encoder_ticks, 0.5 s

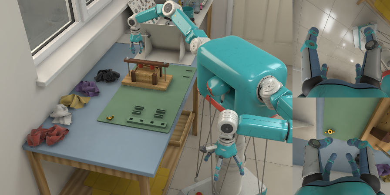R joints 22 115 -71 63 140 -64 -67, 189 -801 136, 0 0 -100, 97 25 0, 50, tips 0 -36 124, 29 0 124, 0 27 124, -27 0 124. L joints 66 92 -52 117 -77 92 -18, 384 397 216, 0 0 -100, 51 -86 0, 126, tips 0 73 123, 73 0 123, 0 -73 123, -73 0 123. Torso joints 404. Base. Camera 1036 1161 1224, -34 -75 -57, -89 45 -6
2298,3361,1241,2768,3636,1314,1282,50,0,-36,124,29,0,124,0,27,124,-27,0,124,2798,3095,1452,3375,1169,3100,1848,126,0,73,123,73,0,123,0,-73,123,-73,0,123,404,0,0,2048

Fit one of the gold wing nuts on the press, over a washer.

2251,3265,1163,2636,3743,1357,1101,32,0,-25,123,23,0,123,0,24,123,-24,0,123,2798,3095,1452,3375,1169,3100,1848,126,0,73,123,73,0,123,0,-73,123,-73,0,123,404,0,0,2048
